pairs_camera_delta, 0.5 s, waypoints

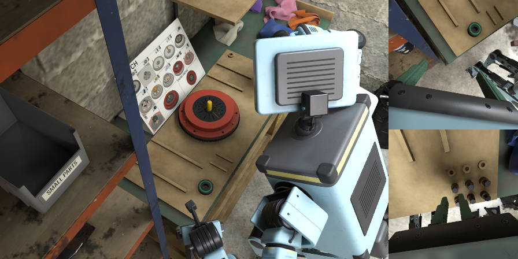R 346 -228 1563, -1 57 82, 53 -69 49, 24. L 11 305 1107, -9 11 99, 98 -16 11, 110. Base. Camera 1237, 0 -57 -82

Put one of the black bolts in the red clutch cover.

R: position x=+3 y=+15 z=+32 rotation rx=-0.1 ry=+0.6 rz=-0.1 | L: position x=+0 y=+0 z=+0
